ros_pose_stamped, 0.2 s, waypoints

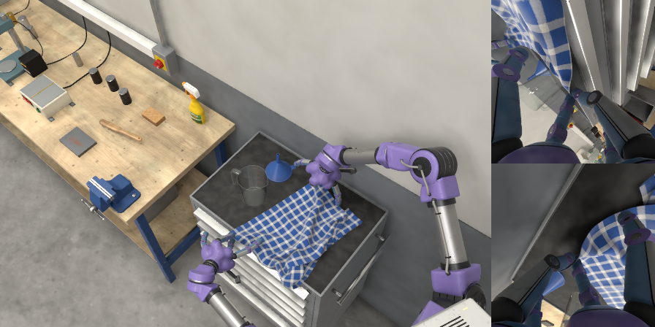R 651 -544 64, 24 -12 -96, 17 98 -8, 0, tips 0 -8 181, 115 0 177, -1 9 183, -115 0 177. L 802 -164 22, 22 -86 -45, -34 37 -87, 0, tips 0 9 181, 115 0 177, 0 -6 182, -115 0 177. Camera 166 390 1640, 40 -43 -81, -80 -60 -7
right_pose: {position: {x: 0.6510, y: -0.5439, z: 0.0639}, orientation: {x: 0.080, y: 0.987, z: -0.049, w: 0.127}}
right_gripper: {position: 0.0000}
right_thumb: {thumb_x: 0.0000, thumb_y: -0.0075, thumb_z: 0.1806}
right_index: {index_x: 0.1152, index_y: 0.0001, index_z: 0.1775}
right_middle: {middle_x: -0.0008, middle_y: 0.0089, middle_z: 0.1832}
right_ring: {ring_x: -0.1153, ring_y: 0.0001, ring_z: 0.1774}
left_pose: {position: {x: 0.8016, y: -0.1639, z: 0.0218}, orientation: {x: -0.208, y: 0.826, z: -0.523, w: 0.004}}
left_gripper: {position: 0.0000}
left_thumb: {thumb_x: 0.0000, thumb_y: 0.0091, thumb_z: 0.1813}
left_index: {index_x: 0.1152, index_y: 0.0001, index_z: 0.1768}
left_middle: {middle_x: -0.0002, middle_y: -0.0062, middle_z: 0.1822}
left_ring: {ring_x: -0.1148, ring_y: 0.0000, ring_z: 0.1768}

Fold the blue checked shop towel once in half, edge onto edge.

right_pose: {position: {x: 0.6510, y: -0.5440, z: 0.0640}, orientation: {x: 0.079, y: 0.987, z: -0.049, w: 0.127}}
right_thumb: {thumb_x: 0.0000, thumb_y: 0.0096, thumb_z: 0.1704}
right_index: {index_x: 0.1159, index_y: 0.0001, index_z: 0.1769}
right_middle: {middle_x: -0.0004, middle_y: -0.0184, middle_z: 0.1682}
right_ring: {ring_x: -0.1158, ring_y: 0.0001, ring_z: 0.1773}
left_pose: {position: {x: 0.8015, y: -0.1661, z: 0.0198}, orientation: {x: -0.208, y: 0.826, z: -0.523, w: 0.004}}
left_thumb: {thumb_x: 0.0000, thumb_y: -0.0092, thumb_z: 0.1706}
left_index: {index_x: 0.1158, index_y: 0.0001, index_z: 0.1766}
left_middle: {middle_x: 0.0000, middle_y: 0.0187, middle_z: 0.1684}
left_ring: {ring_x: -0.1155, ring_y: 0.0000, ring_z: 0.1770}
